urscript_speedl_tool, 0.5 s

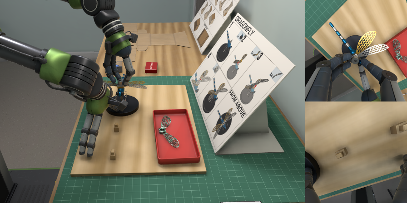R -146 527 648, 0 100 1, -29 1 -96, 126, tips 0 -104 126, 12 102 129, -12 101 129. L -102 426 785, 0 100 0, 75 0 -66, 22, tips 0 20 146, 12 -19 147, -12 -19 147. Base. Camera 544, 0 54 84, 100 0 0

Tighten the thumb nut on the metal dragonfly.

speedl(in_tool([0.000, -0.001, 0.000, 0.00, 0.00, 0.00]), a=5) # right
rq_move(0) # right
set_thumb([0.000, 0.000, 0.000]) # right
set_index([0.000, 0.000, 0.000]) # right
set_middle([0.000, 0.000, 0.000]) # right
speedl(in_tool([0.004, 0.000, 0.001, 0.00, 0.00, 0.00]), a=5) # left
rq_move(210) # left
set_thumb([0.000, 0.000, 0.000]) # left
set_index([0.000, 0.000, 0.000]) # left
set_middle([0.000, 0.000, 0.000]) # left
set_base([0.000, 0.000, 0.002])
